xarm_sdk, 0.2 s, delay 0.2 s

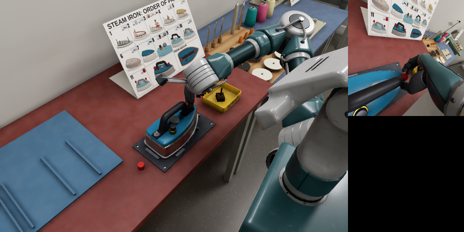R 419 -247 102, 0 0 -100, 54 -84 0, 26, tips 14 25 124, 23 66 125, 6 67 125, -10 41 59, -22 40 53. Base. Camera 113 308 707, 38 -57 -72, -83 -56 0
arm.set_servo_cartesian([418.7, -247.0, 102.4, 179.9, -0.1, 32.8])
arm.set_gripper_position(233)
arm.move_thumb(13.8, 25.2, 124.0)
arm.move_index(23.4, 66.2, 125.2)
arm.move_middle(5.9, 66.9, 125.2)
arm.move_ring(-10.0, 40.8, 59.5)
arm.move_little(-21.6, 39.9, 53.5)
base.move(0.0, 0.0, 0.0)

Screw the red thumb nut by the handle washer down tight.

arm.set_servo_cartesian([417.8, -248.2, 102.9, 180.0, 0.4, 41.9])
arm.set_gripper_position(241)
arm.move_thumb(15.2, 25.7, 124.1)
arm.move_index(23.4, 66.4, 125.3)
arm.move_middle(5.9, 67.4, 125.4)
arm.move_ring(-9.9, 40.4, 65.0)
arm.move_little(-21.2, 39.5, 58.4)
base.move(0.0, 0.1, 0.0)
